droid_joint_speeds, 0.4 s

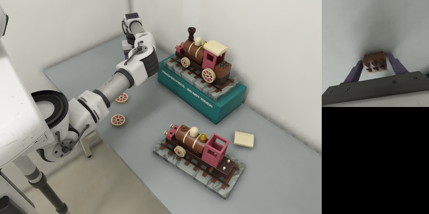R joints -9 96 -104 63 -78 81 3, 739 417 23, 0 0 -100, 93 -38 0, 73. Torso joints 605. Base. Camera 240 -483 813, 39 54 -74, 81 -59 0

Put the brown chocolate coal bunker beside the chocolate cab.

[0.00, 0.00, 0.00, -0.01, 0.00, 0.00, -0.01, 0.60, 0.000, 0.000, 0.000, 0.000]
